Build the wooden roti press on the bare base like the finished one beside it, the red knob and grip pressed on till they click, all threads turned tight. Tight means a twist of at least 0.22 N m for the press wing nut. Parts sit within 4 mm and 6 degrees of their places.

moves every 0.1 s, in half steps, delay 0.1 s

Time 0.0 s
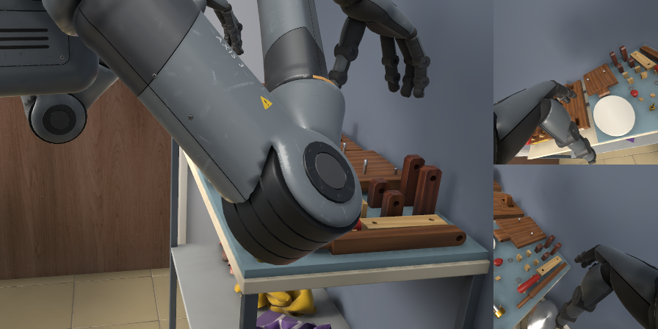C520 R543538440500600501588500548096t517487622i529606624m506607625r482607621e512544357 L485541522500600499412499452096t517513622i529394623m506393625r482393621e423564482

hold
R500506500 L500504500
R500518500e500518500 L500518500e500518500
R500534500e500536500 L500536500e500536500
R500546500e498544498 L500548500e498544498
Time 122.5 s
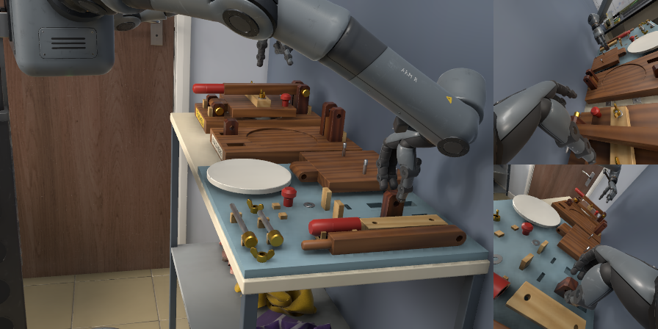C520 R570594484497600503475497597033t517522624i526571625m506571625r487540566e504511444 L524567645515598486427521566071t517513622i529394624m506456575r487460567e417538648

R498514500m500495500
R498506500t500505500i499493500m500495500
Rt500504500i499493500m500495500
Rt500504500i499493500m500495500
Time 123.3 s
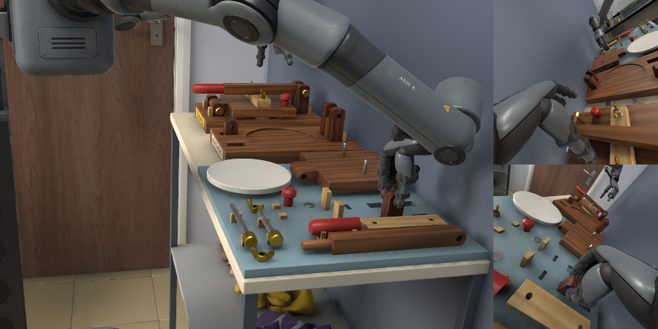C520 R570596485497600503475497597018t517527624i525562625m506563625r487540566e504512445 L524567645515598486427521566071t517513622i529394624m506456575r487460567e417538648

R500500500t502517495r500500497
R500496500r500500497
R500480500r500500497
R498458500
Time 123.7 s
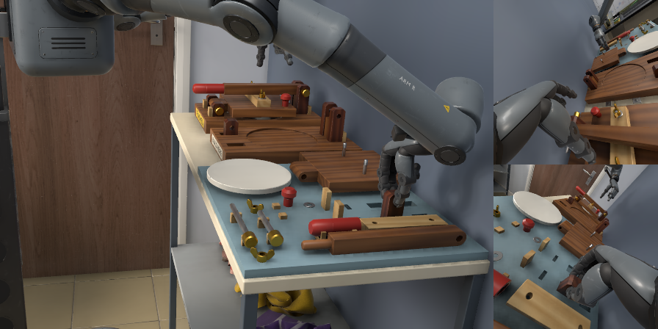C520 R569596484497600503475497597017t517529623i525562625m506563624r487540562e504512445 L524567645515598486427521566071t517513622i529394624m506456575r487460567e417538648

R496432503r500500497
R490418512
R464432538
R438456567r500501498
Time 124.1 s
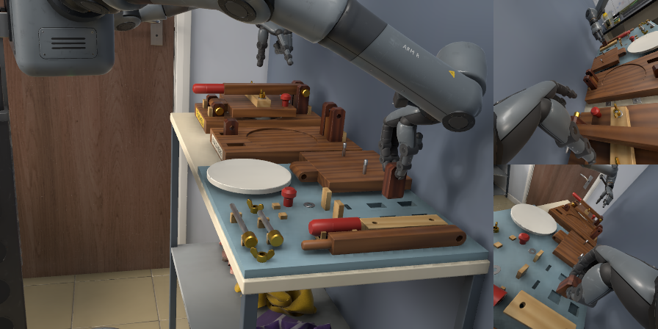C520 R568582486497600502475497597017t517529623i525562625m506563624r487540559e502505442 L524567645515598486427521566071t517513622i529394624m506456575r487460567e417538648

R422482583
R417500590e484474486
R417510590r500501499
R417510590
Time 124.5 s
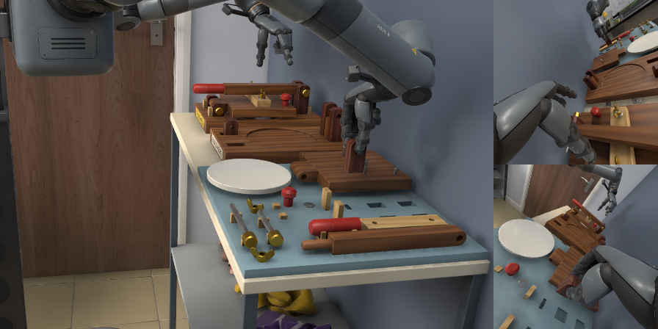C520 R551578505497600502475497597017t517529623i525562625m506563624r487541557e497498436 L524567645515598486427521566071t517513622i529394624m506456575r487460567e417538648

R417510588
R417510588
R417510588
R417510590
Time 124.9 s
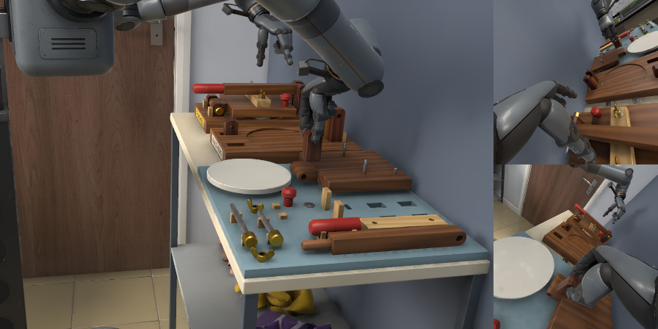C520 R533581524497600502475497597017t517529623i525562625m506563624r487542557e497496437 L524567645515598486427521566071t517513622i529394624m506456575r487460567e417538648

R417510590
R419510590e531492542
R419510588
R419508588
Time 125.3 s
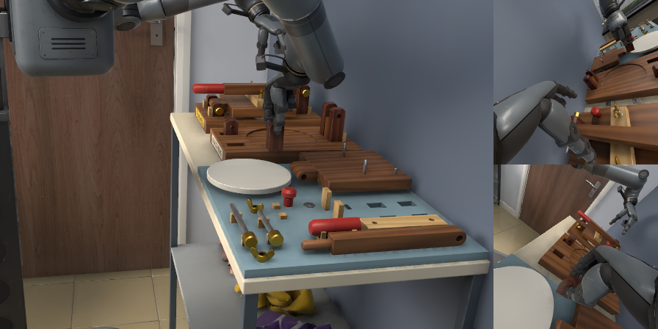C520 R515583543497600502475497597017t517529623i525562625m506563624r487542557e502496444 L524567645515598486427521566071t517513622i529394624m506456575r487460567e417538648

R424508581
R435508571
R452510552
R467512534
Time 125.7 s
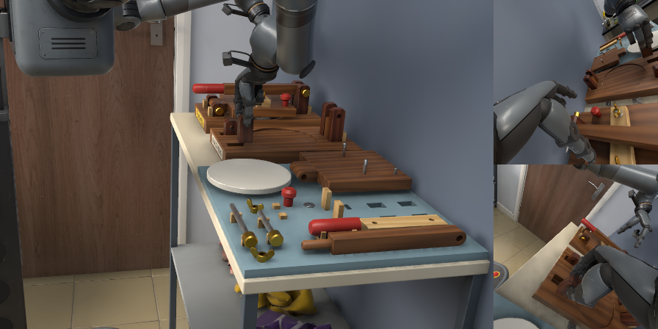C520 R500585560497600502475497597017t517529623i525562625m506563624r487542557e510493459 L524567646515598486427521566071t517513622i529394624m506456575r487460567e417538648

R484508515
hold
hold
hold
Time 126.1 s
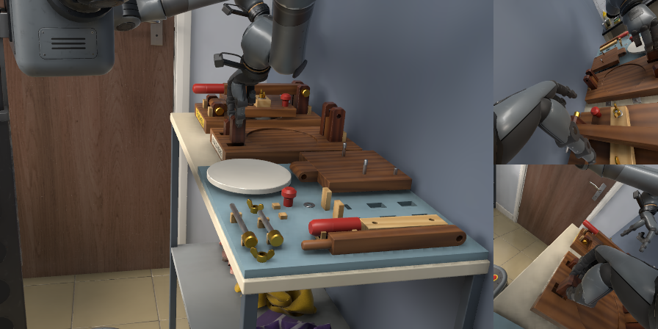C520 R497586563497600502475497597017t517529623i525562625m506563624r487542557e512493465 L524567645515598486427521566071t517513622i529394624m506456575r487460567e417538648

hold
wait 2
R500502500
R500506502500502500500
R500510502498504502500
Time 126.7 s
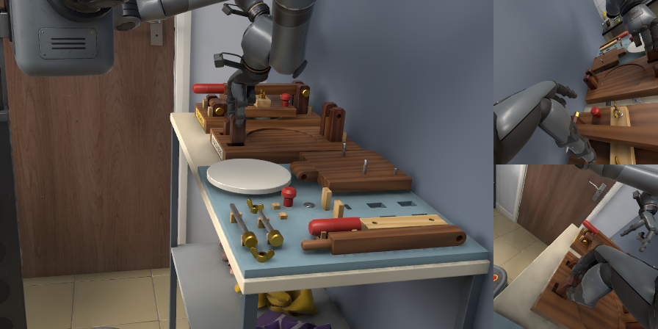C520 R497586563497600502475497597017t517529623i525562625m506563624r487542557e512493465 L524567645515598486427521566071t517513622i529394624m506456575r487460567e417538648

R500510502498504502500
R500510502
R502510502498504500500
R502508500
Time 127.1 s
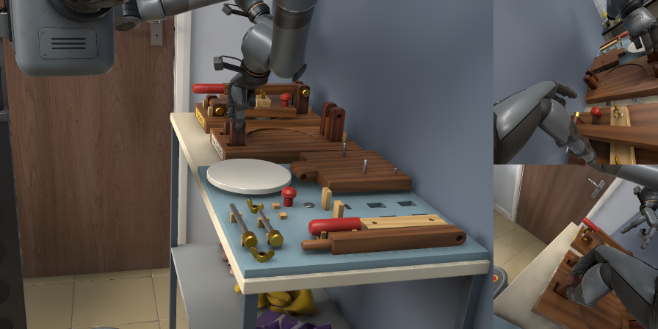C520 R497588563496600502477497597017t517529623i525562625m506563624r487542557e512494466 L524567645515598486427521566071t517513622i529394624m506456575r487460567e417538648

R502508500
R500510500
R500510500
R502510500
